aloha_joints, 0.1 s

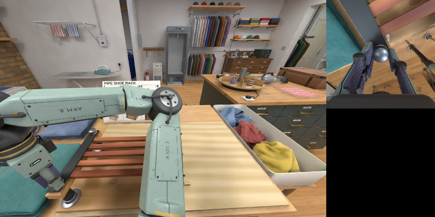R joints 28 114 -65 120 -57 98 -38, 497 231 158, 0 0 -100, -68 -74 0, 29. Torso joints 618. Base. Camera 241 -28 510, 81 -26 -52, -31 -95 0
[0.485, 1.984, -1.131, 2.092, -0.994, 1.709, -0.658, 0.24, 0.618, 0.000, 0.000, 0.000]

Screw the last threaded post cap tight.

[0.484, 1.985, -1.132, 2.095, -0.994, 1.707, -0.189, 0.00, 0.619, 0.000, 0.000, 0.000]
